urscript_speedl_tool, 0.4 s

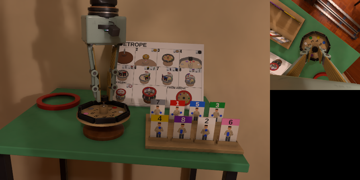R -93 242 724, 0 100 0, -92 0 -39, 27. Camera 377, 1 30 95, 100 -3 0

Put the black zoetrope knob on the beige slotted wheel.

speedl(in_tool([-0.002, 0.001, 0.011, 0.00, 0.00, 0.00]), a=5)
rq_move(224)
